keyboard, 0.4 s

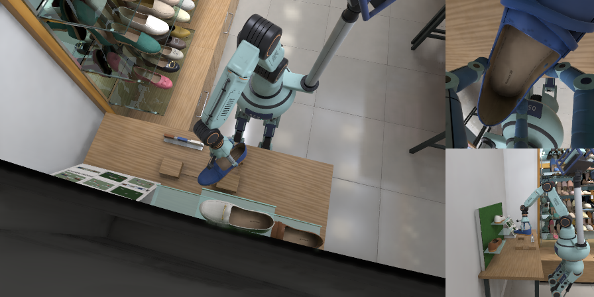R 12 1090 368, 31 95 -2, -54 20 82, 75, tips 0 -52 148, 35 24 148, -34 24 148. Base. Camera 1291, -1 94 34, 100 1 0

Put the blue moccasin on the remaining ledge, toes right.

> a82 r39 s20 e15 x15
